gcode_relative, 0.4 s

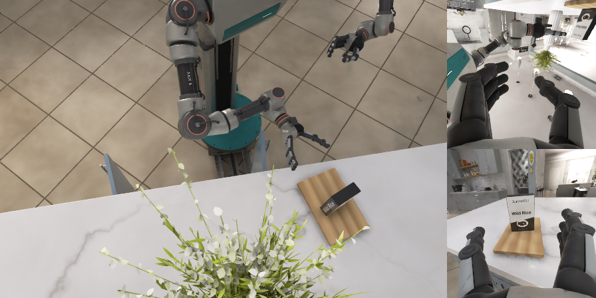R 650 -95 648, 100 -2 0, -2 -100 0, 126, tips 0 -76 144, 23 74 146, 0 74 146, -23 74 146. L 377 271 685, 20 -97 13, 98 21 0, 46, tips 0 33 145, 23 -30 147, 0 -31 147, -23 -31 147. Base. Camera 886 -636 1790, -34 23 -91, 55 84 1

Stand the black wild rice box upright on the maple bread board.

T1 G91 G1 X-10.7 Y0.3 Z1.8
T2 G91 G1 X0.0 Y0.0 Z0.0 A0.0 B0.0 C0.0 S46.7
